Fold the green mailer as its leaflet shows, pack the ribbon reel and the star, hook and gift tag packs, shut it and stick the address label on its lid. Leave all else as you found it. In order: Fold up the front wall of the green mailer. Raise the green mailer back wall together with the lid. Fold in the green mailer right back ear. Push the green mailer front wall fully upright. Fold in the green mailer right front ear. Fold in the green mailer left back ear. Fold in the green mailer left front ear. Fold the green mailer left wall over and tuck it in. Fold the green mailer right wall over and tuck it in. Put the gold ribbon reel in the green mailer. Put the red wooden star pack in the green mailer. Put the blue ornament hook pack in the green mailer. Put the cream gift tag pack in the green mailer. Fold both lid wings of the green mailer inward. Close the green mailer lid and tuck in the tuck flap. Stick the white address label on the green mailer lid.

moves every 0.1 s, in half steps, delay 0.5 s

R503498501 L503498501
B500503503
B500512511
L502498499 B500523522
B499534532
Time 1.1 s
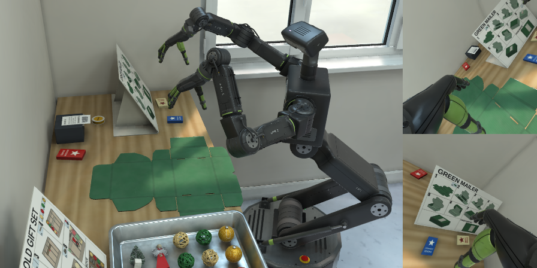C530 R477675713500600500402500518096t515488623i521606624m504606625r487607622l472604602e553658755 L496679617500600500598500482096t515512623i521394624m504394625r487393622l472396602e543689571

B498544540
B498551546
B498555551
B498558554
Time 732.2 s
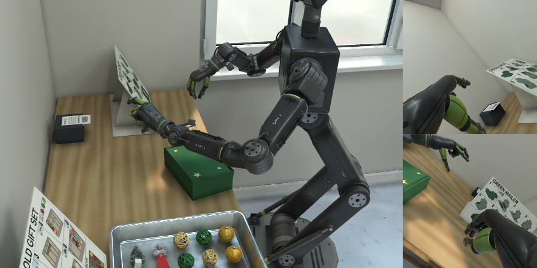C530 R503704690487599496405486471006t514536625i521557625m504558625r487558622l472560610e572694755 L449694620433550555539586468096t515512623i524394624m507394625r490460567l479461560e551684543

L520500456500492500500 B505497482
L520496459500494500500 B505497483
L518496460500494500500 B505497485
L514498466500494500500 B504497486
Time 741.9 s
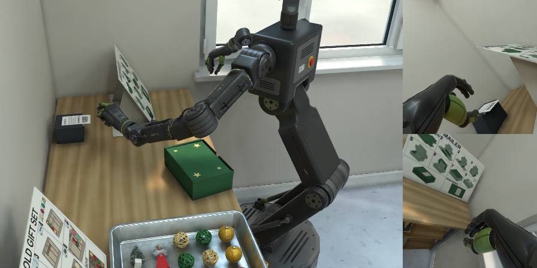C530 R522704757487599503403486522006t514536625i521557625m504558625r487558622l472560610e614694780 L413707642433550555539586468035t515478624i523428625m506428625r490460566l479461560e508669570

L508498485498498501500 B502499494
L504496491498498501500 B501500496
hold
hold
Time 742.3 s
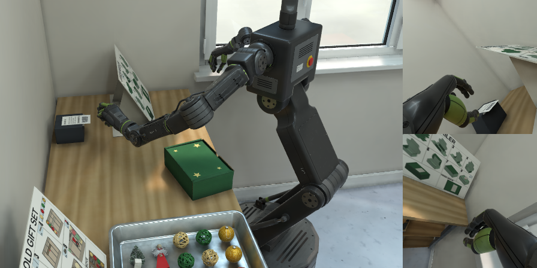C530 R525704763487599504404486526006t514536625i521557625m504558625r487558622l472560610e618694781 L413707642434550556538587468035t515478624i523428625m506428625r490460566l479461560e504662572

hold
hold
hold
L497504504
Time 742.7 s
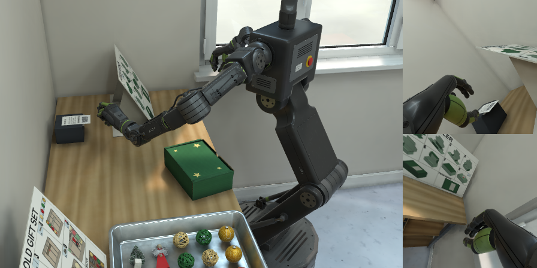C530 R527704765487599504405486528006t514536625i521557625m504558625r487558622l472560610e619694781 L413707643433550555538587468035t515478624i523428625m506428625r490460566l479461560e502659574

L493510508501500502500
L487520513
L481526516501498502500
L479528517504498503500
L479528517
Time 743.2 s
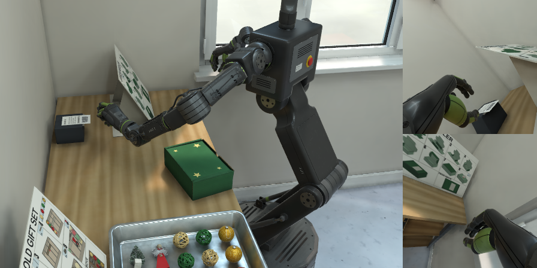C530 R527704764487599504405486528006t514536625i521557625m504558625r487558622l472560610e619694781 L413707642433550555538587468035t515478624i523428625m506428625r490460566l479461560e502659574

L477524521502500504500
L475522522
L475522522
L477522521
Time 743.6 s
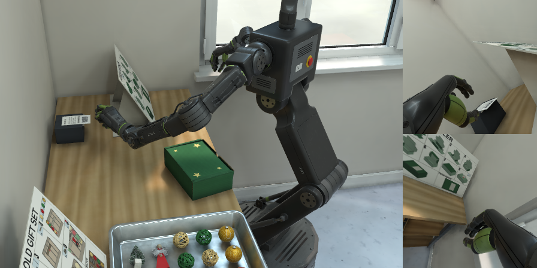C530 R527704764487599504405486528006t514536625i521557625m504558625r487558622l472560610e619694781 L410711645433549555538587469035t515478624i523428625m506428625r490460566l479461560e502668576

L481516516
L488510513
L495502507
L501500502
